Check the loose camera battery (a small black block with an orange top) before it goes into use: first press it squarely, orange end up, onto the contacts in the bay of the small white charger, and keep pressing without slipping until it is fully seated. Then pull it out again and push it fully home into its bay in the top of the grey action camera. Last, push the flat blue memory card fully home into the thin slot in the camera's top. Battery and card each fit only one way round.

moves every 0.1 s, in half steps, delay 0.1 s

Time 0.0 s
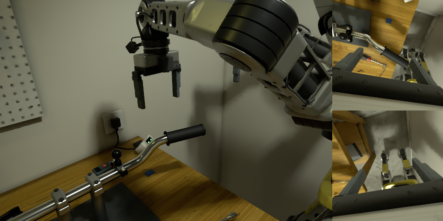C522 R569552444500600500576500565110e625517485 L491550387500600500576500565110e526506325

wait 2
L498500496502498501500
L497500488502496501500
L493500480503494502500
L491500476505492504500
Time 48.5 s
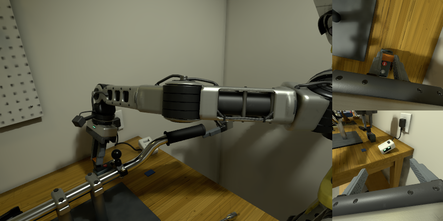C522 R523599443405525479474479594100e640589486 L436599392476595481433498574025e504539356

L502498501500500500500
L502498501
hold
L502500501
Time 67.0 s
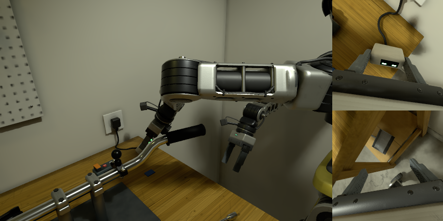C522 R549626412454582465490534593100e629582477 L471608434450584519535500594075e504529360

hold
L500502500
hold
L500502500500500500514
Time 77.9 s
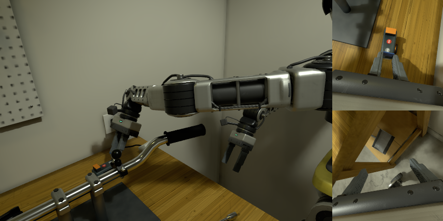C522 R549626412454582465490534593100e630581477 L447602404460581456432506573023e504541367

L504508498498500516500
L504508498498500516500
L503506500
L500502500500500503500
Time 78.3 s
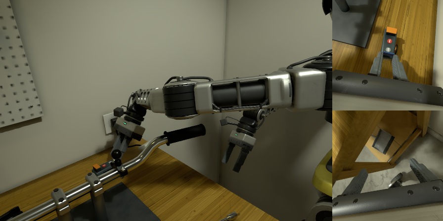C522 R549626412454582465490534593100e630581477 L448604403452576456432499573023e504542365

hold
L500500500
hold
L500504500
L500508500
L499510502
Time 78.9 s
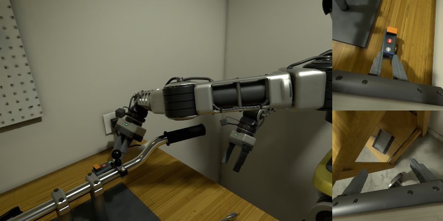C522 R549626412454582465490534593100e630581477 L448604403452576456432499573023e504542365

L499510502500500500515
L499506502500500500511
hold
L500500500
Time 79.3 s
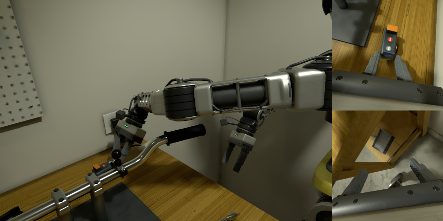C522 R549626412454582465490534593100e630581477 L448606404452576456432499573034e505543366

L500498500501500498500
L497484498510500490500
L495468496516500482500
L495470494518500479500
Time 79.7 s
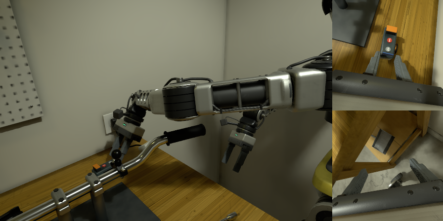C522 R549626412454582465490534593100e630581477 L447602403457581461432499573034e504541363

L495482494517500480500
L493488492516500482500
L494490495515500484500
L495494496510500490500
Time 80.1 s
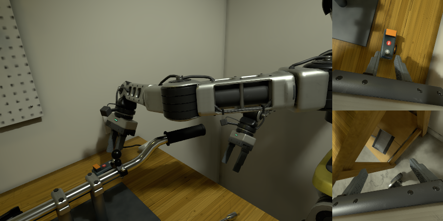C522 R549626412454582465490534593100e630581477 L446599402469591471432500573034e504539359

L498500499502500497466
hold
L502504501
L500504500
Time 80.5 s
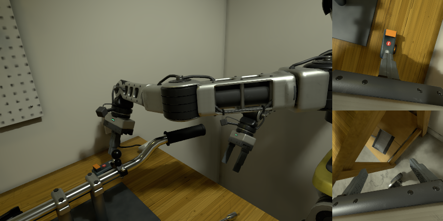C522 R549626412454582465490534593100e630581477 L446599402470591472432500573000e504539359

L500506500
L500514500
L500522500
L498526499
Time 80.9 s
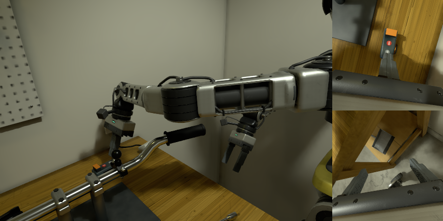C522 R549626412454582465490534593100e630581477 L446602402470591472432500573000e504540359

L498526499
L498520499
L498512499
L498500499
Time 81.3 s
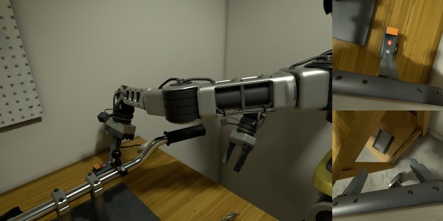C522 R549626412454582465490534593100e630581477 L446603402470591472432500573000e504541360

L498488499
L497474500
L499468502e500480497
L500480503
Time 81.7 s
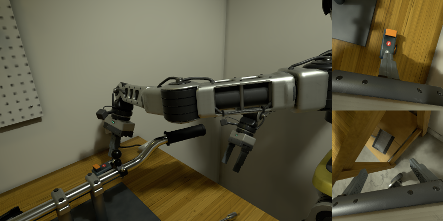C522 R549626412454582465490534593100e630581477 L446599402470591472432500573000e504539359

hold
L500500500
hold
L500496500500500500540
L504476501500500500540
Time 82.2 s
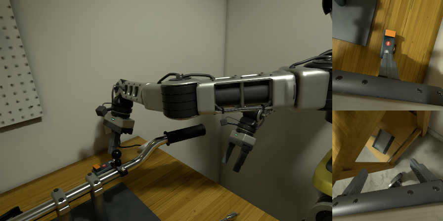C522 R549626412454582465490534593100e630581477 L446598402470591472432500573000e504538359

L512454501500500500540
L524442501500500500540
L533442499500500500536
L534442495
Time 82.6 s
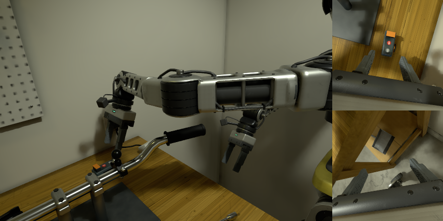C522 R549626412454582465490534593100e630581477 L450589402470591472432500573079e504534355

L530446493
L520464497
hold
L500500500
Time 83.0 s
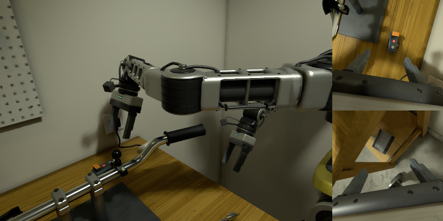C522 R549626412454582465490534593100e630581477 L455579401470591472432500573079e504532352

hold
hold
hold
hold
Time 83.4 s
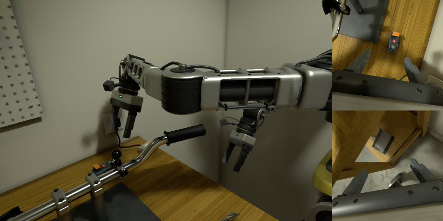C522 R549626412454582465490534593100e630581477 L455579401470591472432500573079e504532352

hold
hold
hold
hold
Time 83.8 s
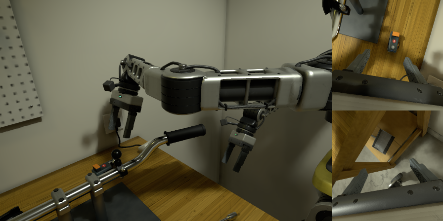C522 R549626412454582465490534593100e630581477 L455579401470591472432500573079e504532352

hold
hold
hold
hold
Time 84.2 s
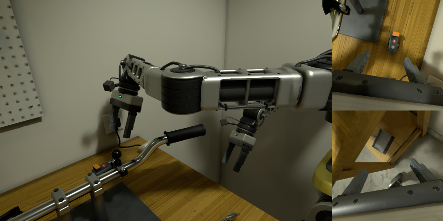C522 R549626412454582465490534593100e630581477 L455580401470591472432500573079e504532352

done
